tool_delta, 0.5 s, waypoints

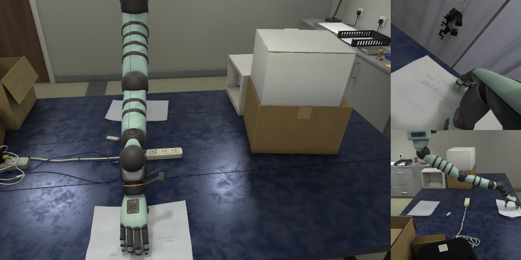R -142 770 593, 0 100 -1, 13 -1 -99, 78, tips 15 2 125, 25 94 126, 5 96 125, -15 93 122, -37 91 108. Base. Camera 1019, 1 55 84, 100 -2 0

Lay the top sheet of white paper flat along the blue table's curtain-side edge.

R500496503500500500476t501511500i500494500m500495500r500495500l501496501 B500500500
